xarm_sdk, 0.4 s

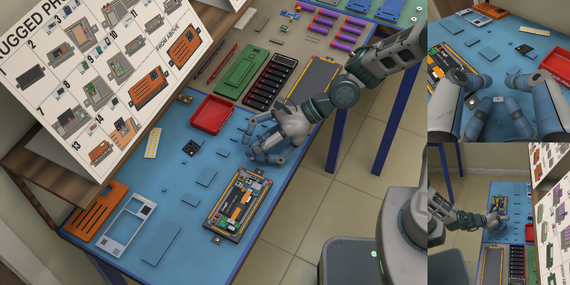R 483 -163 41, 80 28 -53, -12 -79 -60, 35, tips 0 -27 157, 26 0 158, 0 27 158, -27 0 157. Base. Camera 434 551 1061, 12 -58 -81, -99 -10 -8
arm.set_servo_cartesian([482.8, -162.8, 40.6, -131.7, -36.8, -42.4])
arm.set_gripper_position(184)
arm.move_thumb(0.0, -27.0, 157.4)
arm.move_index(26.1, 0.0, 157.6)
arm.move_middle(0.0, 26.7, 157.5)
arm.move_ring(-26.8, 0.0, 157.5)
base.move(0.0, 0.0, 0.0)

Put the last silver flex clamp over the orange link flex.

arm.set_servo_cartesian([467.6, -168.0, 50.6, -144.0, -30.6, -35.5])
arm.set_gripper_position(129)
arm.move_thumb(0.0, -22.1, 156.4)
arm.move_index(19.5, 0.0, 155.4)
arm.move_middle(0.0, 19.2, 155.7)
arm.move_ring(-19.4, 0.0, 155.2)
